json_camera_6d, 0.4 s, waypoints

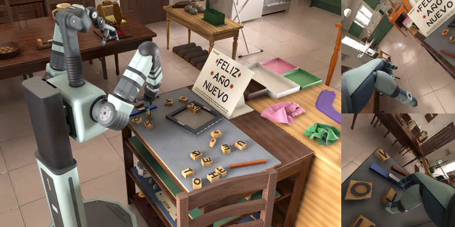R -125 -18 1921, 0 83 55, -22 -54 81, 36, tips 12 6 105, 13 73 105, 5 36 62, -8 34 55. L -325 -388 1982, 0 83 55, -70 39 -59, 60, tips 13 11 103, 13 -88 104, 5 -37 62, -8 -34 55. Base. Camera 1108, 0 -83 -55
{"right": {"position": [-0.125, -0.018, 1.921], "rotation": [-0.976, 0.117, -0.186, -0.219, -0.540, 0.812], "gripper": 0.036, "thumb": [0.012, 0.006, 0.105], "index": [0.013, 0.073, 0.105], "middle": [0.005, 0.036, 0.062], "ring": [-0.008, 0.034, 0.055]}, "left": {"position": [-0.325, -0.388, 1.982], "rotation": [0.710, 0.392, -0.585, -0.704, 0.390, -0.594], "gripper": 0.060, "thumb": [0.013, 0.011, 0.103], "index": [0.013, -0.088, 0.104], "middle": [0.005, -0.037, 0.062], "ring": [-0.008, -0.034, 0.055]}, "base": [0.000, 0.000, 0.000]}

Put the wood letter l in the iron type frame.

{"right": {"position": [-0.118, -0.013, 1.927], "rotation": [-0.977, 0.115, -0.182, -0.215, -0.543, 0.812], "gripper": 0.036, "thumb": [0.013, 0.006, 0.105], "index": [0.013, 0.073, 0.105], "middle": [0.005, 0.036, 0.062], "ring": [-0.008, 0.034, 0.054]}, "left": {"position": [-0.324, -0.388, 1.982], "rotation": [0.710, 0.393, -0.585, -0.705, 0.391, -0.592], "gripper": 0.060, "thumb": [0.013, 0.010, 0.103], "index": [0.013, -0.089, 0.104], "middle": [0.005, -0.036, 0.062], "ring": [-0.009, -0.034, 0.055]}, "base": [0.000, 0.000, 0.000]}
